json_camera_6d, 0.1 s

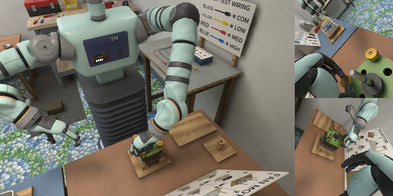R -253 134 550, 5 75 66, 100 2 -9, 65, tips 12 1 104, 20 78 105, 5 79 105. L -14 190 618, 5 75 66, 91 -30 27, 7, tips 17 -24 91, 15 -52 92, 6 -36 56. Base. Camera 664, -5 -75 -66
{"right": {"position": [-0.253, 0.134, 0.550], "rotation": [0.083, -0.662, 0.745, 0.995, 0.017, -0.095], "gripper": 0.065, "thumb": [0.012, 0.001, 0.104], "index": [0.020, 0.078, 0.105], "middle": [0.005, 0.079, 0.105]}, "left": {"position": [-0.014, 0.190, 0.618], "rotation": [-0.401, -0.587, 0.703, 0.915, -0.297, 0.274], "gripper": 0.007, "thumb": [0.017, -0.024, 0.091], "index": [0.015, -0.052, 0.092], "middle": [0.006, -0.036, 0.056]}, "base": [0.000, 0.000, 0.000]}

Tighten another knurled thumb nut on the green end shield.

{"right": {"position": [-0.252, 0.135, 0.550], "rotation": [0.083, -0.662, 0.745, 0.995, 0.018, -0.094], "gripper": 0.065, "thumb": [0.012, 0.001, 0.104], "index": [0.020, 0.079, 0.105], "middle": [0.005, 0.078, 0.105]}, "left": {"position": [-0.014, 0.191, 0.618], "rotation": [-0.137, -0.648, 0.749, 0.989, -0.125, 0.072], "gripper": 0.000, "thumb": [0.017, -0.045, 0.079], "index": [0.020, -0.032, 0.079], "middle": [0.006, -0.037, 0.054]}, "base": [0.000, 0.000, 0.000]}
